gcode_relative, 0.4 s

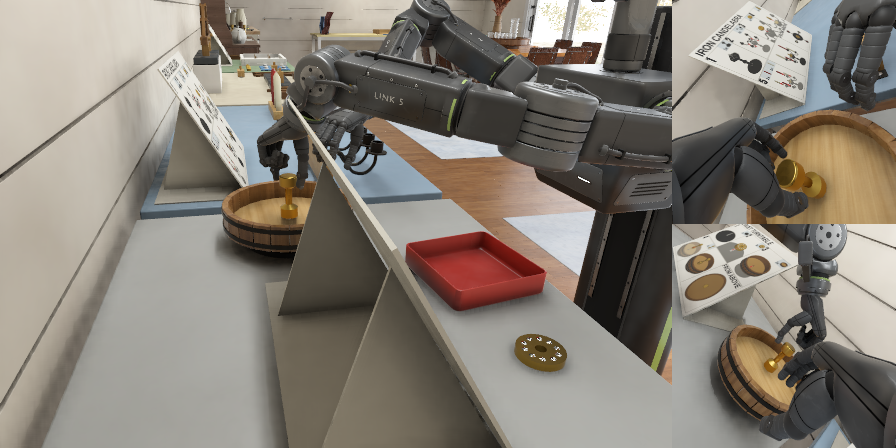R 549 -89 107, 27 21 -94, 74 58 34, 44, tips 13 11 105, 18 67 106, 4 67 105, -11 68 102, -23 70 92. L 657 -7 110, 0 0 -100, -58 82 0, 29, tips 12 -11 104, 13 -68 106, 5 -36 62, -8 -34 55, -18 -33 50. Base. Camera 758 753 366, -22 -89 -41, -97 23 1

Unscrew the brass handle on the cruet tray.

T1 G91 G1 X0.0 Y0.0 Z0.0 A0.0 B0.0 C0.0 S43.9
T2 G91 G1 X0.0 Y0.0 Z0.0 A0.0 B0.0 C0.0 S21.1
T2 M100 (thumb) 0.1 -4.9 0.0
T2 M100 (index) -1.0 5.2 0.0
